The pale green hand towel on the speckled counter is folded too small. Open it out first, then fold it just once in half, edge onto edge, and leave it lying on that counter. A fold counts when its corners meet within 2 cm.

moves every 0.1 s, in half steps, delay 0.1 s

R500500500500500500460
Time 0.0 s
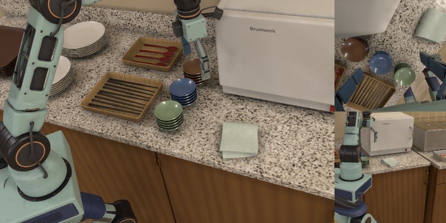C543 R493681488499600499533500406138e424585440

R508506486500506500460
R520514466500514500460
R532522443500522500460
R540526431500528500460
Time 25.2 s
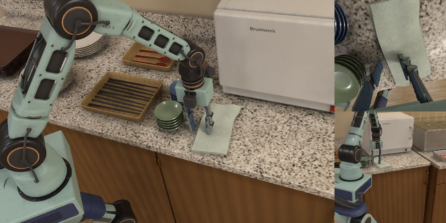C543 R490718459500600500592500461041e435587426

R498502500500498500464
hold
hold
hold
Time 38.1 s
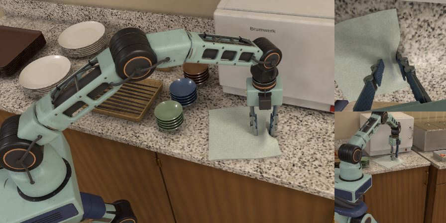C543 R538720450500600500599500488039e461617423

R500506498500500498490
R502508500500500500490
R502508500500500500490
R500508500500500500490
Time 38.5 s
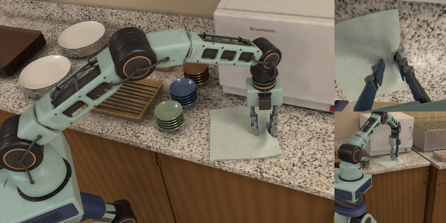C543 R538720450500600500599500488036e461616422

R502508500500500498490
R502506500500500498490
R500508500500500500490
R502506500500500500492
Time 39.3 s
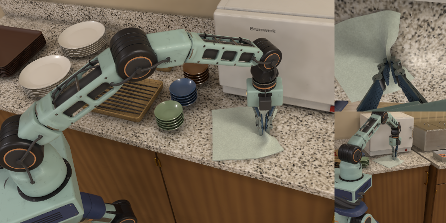C543 R538721449500600500599500488006e461617423

R496492501
R488468500500502498500
R478450502
R468444502500504500500
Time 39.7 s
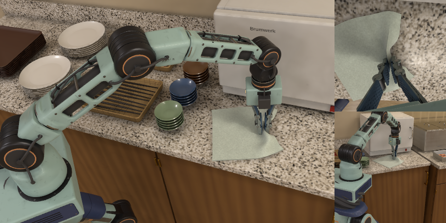C543 R537718450500600499599500487006e459614423

R458454504500506502500
R448466506500508500500
R440484507500508500500
R438502506
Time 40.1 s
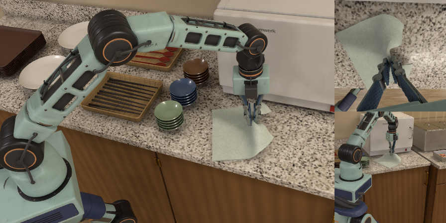C543 R528708450501600500599499483006e451602422

R442520505500500502500
R448534506500496502500
R460542506500494502500
R476542503500490500500
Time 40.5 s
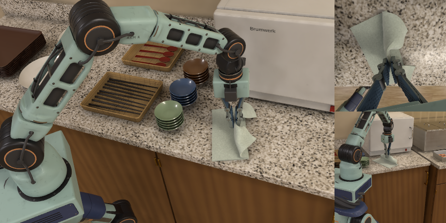C543 R515711452501600500599499483006e445595421

R486534501500492500500
hold
hold
R502500500
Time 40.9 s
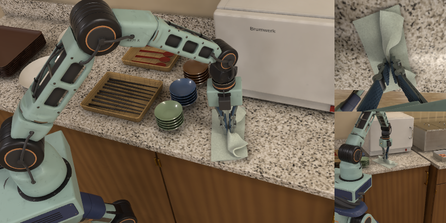C543 R511718452501600500599499488006e446596422

hold
hold
hold
R500500500500498500540
R500500500500498500540
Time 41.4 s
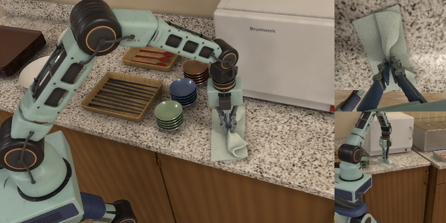C543 R511718452501600500599499488006e446596422

R500500500500500500540
R500500500500500500540
R500500500500500500540
R500500500500500500540
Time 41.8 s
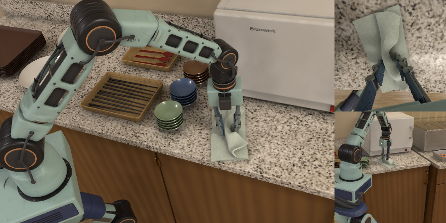C543 R511718452501600500599499488039e446596422

hold
hold
hold
hold
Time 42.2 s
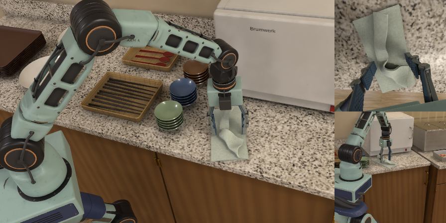C543 R511718452501600500599499488079e446596422

R496500501
R490498500
R486494501
R484492501
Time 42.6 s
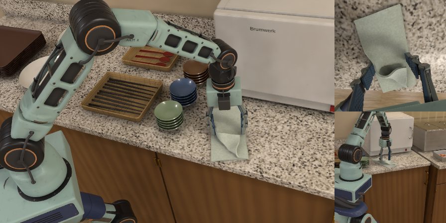C543 R510718452501600500599499488079e445595422

R484486503
R484474503
R482462501
R486444501
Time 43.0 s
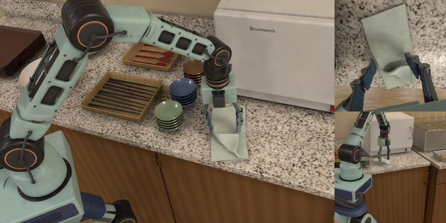C543 R507714453501600500599499488079e442592421

R488440502
R492448502
R494468501
R498486500
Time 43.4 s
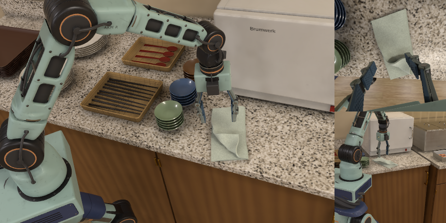C543 R504702453501600500599499488079e436586420

hold
hold
hold
R526506497500524502460
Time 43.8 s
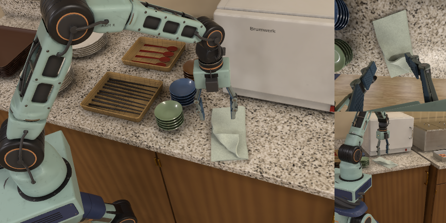C543 R504700453501600500599499488079e435586419

R552512494500548502460
R564516494500558502460
R562514496500560500460
R562518496500560500460
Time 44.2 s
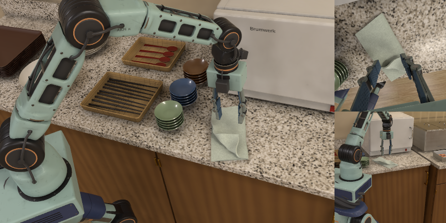C543 R515703452499600500589500455049e441591422

R556526495500558500469
R531548494500546498500
R507564493500532498500
R485550485502518498500
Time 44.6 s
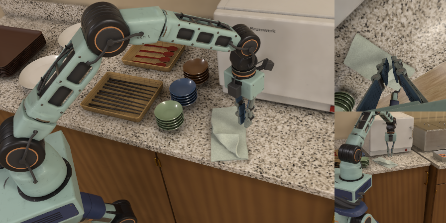C543 R524711451499600499566500424011e449601426

R473522479502506498500
R466504472
R464500472
R464498472
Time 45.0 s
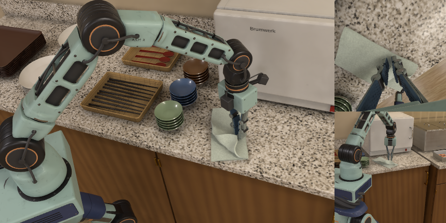C543 R518716446500600500562500421011e448599425

R466498474
R466498472
R466498472
R464496472
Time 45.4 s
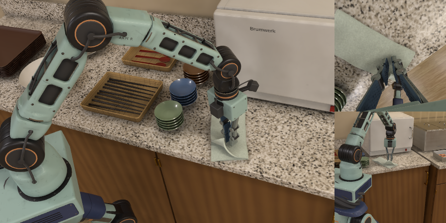C543 R510716440500600500562500421011e443593422

R466494474
R466488474
R469478475
R479464484
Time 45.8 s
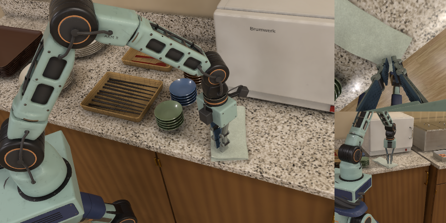C543 R503714434500600500562500421011e437588418

R488458492
R495472497
hold
R502500500
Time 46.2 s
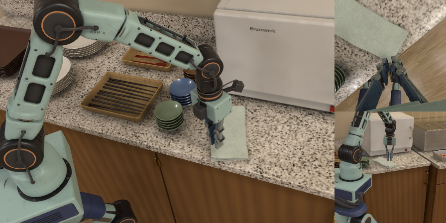C543 R500707432500600500562500421011e432583416

hold
R498502500
R491512498
R487524494
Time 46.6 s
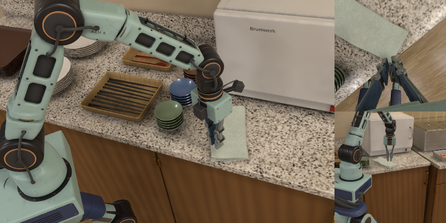C543 R500707432500600500562500421011e432583416

R486530492500502500500
R489530494
R493528497
R498524498
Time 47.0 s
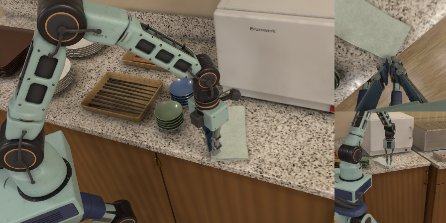C543 R497714431500600500561500421011e433584417

R500518500
R500512500
R500510500
R500508500
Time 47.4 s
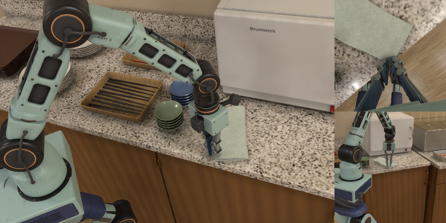C543 R497717431500600500561500421011e435586417

R500506500
hold
R500502500
hold
hold
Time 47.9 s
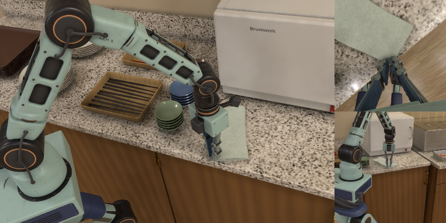C543 R497718431500600500561500421011e436586417

hold
R500478500
R500456500500498500500
R498450498
R500458498
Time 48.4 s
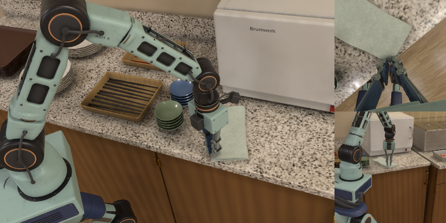C543 R497714431500600500562500421011e433584416

R500476500
R500492500
hold
hold
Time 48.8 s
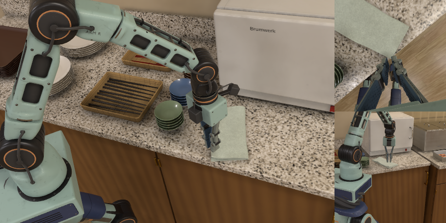C543 R497708431500600500562500421011e430582416

R511500524500482500536
R522500553500464500500
R531502574498450500500
R537500585500440498500
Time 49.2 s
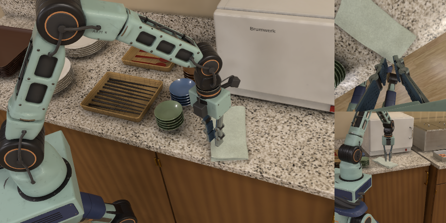C543 R500708438500600500575500434025e432584417

R537500587500440498500
R537502585500440500500
R531508577500444500500
R526514560502454500500
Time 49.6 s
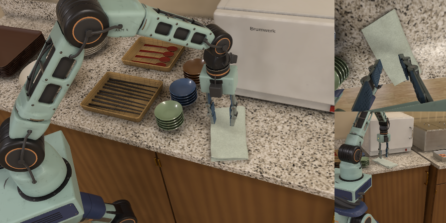C543 R509708457500600499597500474047e440591423

R515526536502474498500
R507536517
R503524506
R502508500
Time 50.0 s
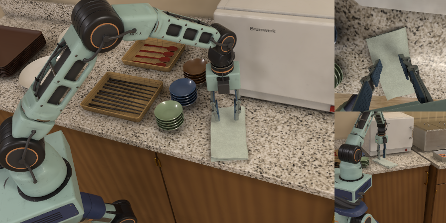C543 R511714464500600500600500491047e446597426

R500500498500500500500
hold
hold
R500500500
R500506500
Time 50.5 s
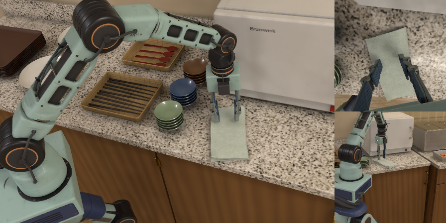C543 R511714464500600500600500491047e446598427

R500510502502502500500
R500512500
R500510500
R500510500
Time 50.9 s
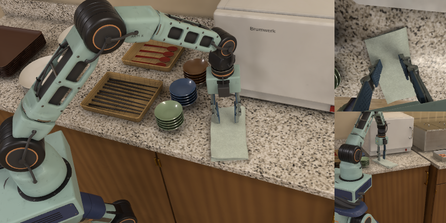C543 R511717464500600500599500490047e447598426

R502512500
R500512500
R500510500
R500508500
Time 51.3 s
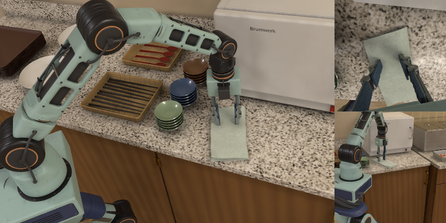C543 R512719464500600500599500490047e448599427

R500500500
hold
hold
hold
hold
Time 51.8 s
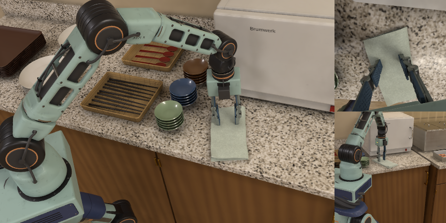C543 R512719464500600500599500490047e448599427

hold
R502502510
R503502518500498500500
R502502522
R502502520
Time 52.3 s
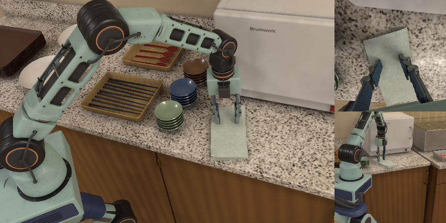C543 R512719466500600500600500490047e448600428

R503502514498500500500
hold
hold
hold
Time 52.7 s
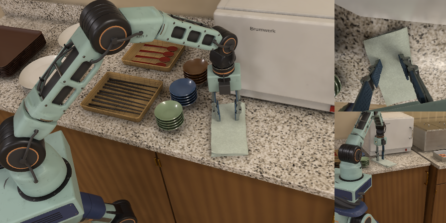C543 R512719468500600499600500491047e449602430

R500480500502500500500
R500460500
R500452498502500500500
R500460500
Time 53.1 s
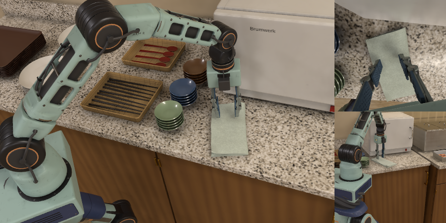C543 R512713468500600500600500491047e447599429

R500476500
hold
R500500500
hold
R500496500500500500540
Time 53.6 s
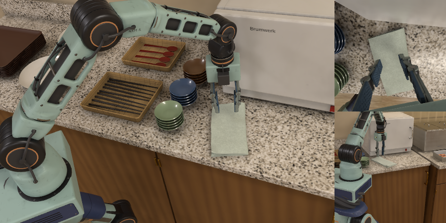C543 R512709468500600501600500491047e445597428

R499476496500500500540
R496452489500500500540
R492432479500500500540
R486422472500500500540
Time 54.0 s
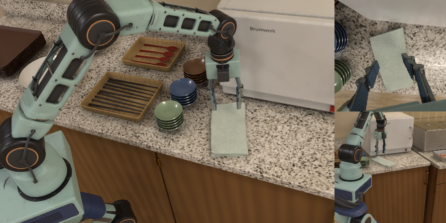C543 R512704467500600501600500491070e443595426

R481422465500500500540
R476426458500500502540
R477432454
R477444456
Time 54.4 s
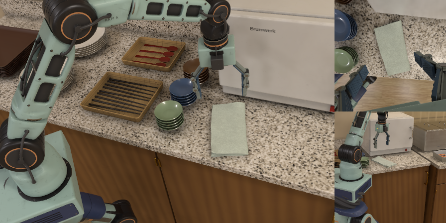C543 R508686460501600501600500491126e434586420

R479456463
R484466472
R491482485
hold
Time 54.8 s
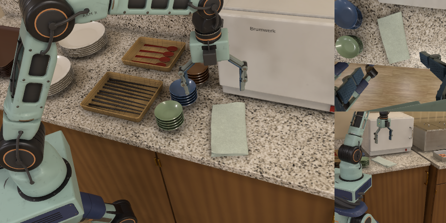C543 R504676451500600501600500491137e427580416

hold
hold
hold
hold
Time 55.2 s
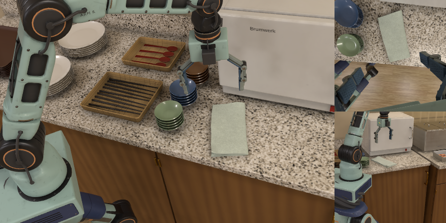C543 R503675451500600501600500491138e426580416

hold
hold
hold
hold
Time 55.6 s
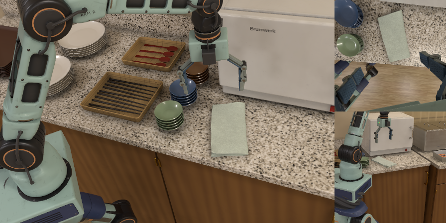C543 R503676451500600501600500491138e426580416

hold
hold
hold
hold
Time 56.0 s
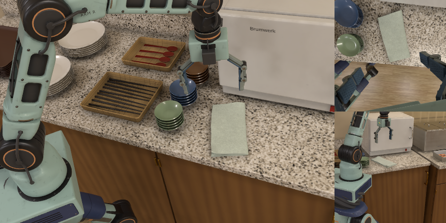C543 R503676451500600501600500491138e426580416

done
